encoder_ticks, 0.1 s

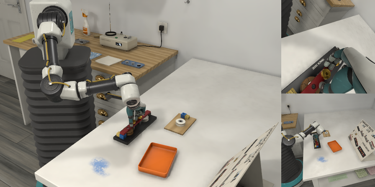R joints 5 51 96 86 -86 -69, 381 -387 62, -1 0 -100, 26 97 0, 39, tips 15 20 124, 24 73 125, 7 73 125, -10 41 64, -21 39 58. Torso joints 441. Base. Camera 364 -1542 825, 4 88 -47, 100 -4 1
2101,2630,3141,3028,1075,1264,39,15,20,124,24,73,125,7,73,125,-10,41,64,-21,39,58,441,0,0,2048

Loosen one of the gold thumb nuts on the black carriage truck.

1971,2716,3237,3014,1313,1487,39,15,20,124,24,73,125,6,74,125,-10,41,65,-21,39,59,441,0,0,2048
